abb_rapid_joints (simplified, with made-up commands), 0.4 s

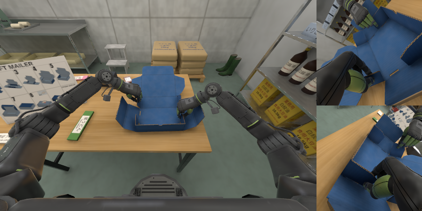R joints 47 41 -48 94 93 -76 -54, 452 -132 35, -1 9 -100, -2 100 9, 0, tips 17 41 122, 17 52 123, 6 46 62, -11 43 56, -22 41 51. L joints 62 39 -59 84 96 -66 -59, 540 125 76, 19 -8 -98, -2 100 -9, 0, tips 15 -42 122, 17 -52 124, 6 -44 68, -10 -40 60, -21 -40 54. Torso joints 351. Base. Head 0 49. Camera 100 0 537, 66 0 -75, 0 -100 0
T_ROB_R: MoveAbsJ [47.3,41.2,-47.5,94.1,93.5,-76.5,-53.8], v10, fine, tool0;
T_ROB_R: g_MoveTo 0.0;
T_ROB_R: Set_thumb [17.0,41.1,122.4];
T_ROB_R: Set_index [16.8,52.1,123.4];
T_ROB_R: Set_middle [6.4,45.7,61.6];
T_ROB_R: Set_ring [-10.5,42.9,56.0];
T_ROB_R: Set_little [-21.9,41.3,50.9];
T_ROB_L: MoveAbsJ [62.4,39.3,-59.0,84.3,95.6,-66.0,-58.5], v10, fine, tool0;
T_ROB_L: g_MoveTo 0.0;
T_ROB_L: Set_thumb [15.2,-41.6,122.4];
T_ROB_L: Set_index [16.8,-52.5,124.0];
T_ROB_L: Set_middle [6.5,-43.6,67.9];
T_ROB_L: Set_ring [-9.8,-40.1,60.0];
T_ROB_L: Set_little [-21.3,-40.0,54.4];
Set_torso [351.4];
Set_base [0.0,0.0,0.0];
Set_head [0.0,48.7];

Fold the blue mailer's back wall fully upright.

T_ROB_R: MoveAbsJ [47.1,41.2,-47.6,94.1,93.2,-76.1,-54.2], v10, fine, tool0;
T_ROB_R: Set_thumb [20.9,75.7,102.2];
T_ROB_R: Set_index [25.0,18.4,100.5];
T_ROB_R: Set_middle [6.4,45.2,62.4];
T_ROB_R: Set_ring [-10.8,43.2,55.8];
T_ROB_R: Set_little [-21.3,40.8,51.3];
T_ROB_L: MoveAbsJ [58.3,43.8,-59.3,95.1,90.8,-60.4,-54.8], v150, fine, tool0;
T_ROB_L: Set_thumb [20.5,-76.8,100.8];
T_ROB_L: Set_index [24.7,-16.8,99.8];
T_ROB_L: Set_middle [6.5,-43.6,65.2];
T_ROB_L: Set_ring [-9.8,-41.1,56.7];
T_ROB_L: Set_little [-21.3,-41.1,52.1];
Set_base [-0.1,0.0,0.0];
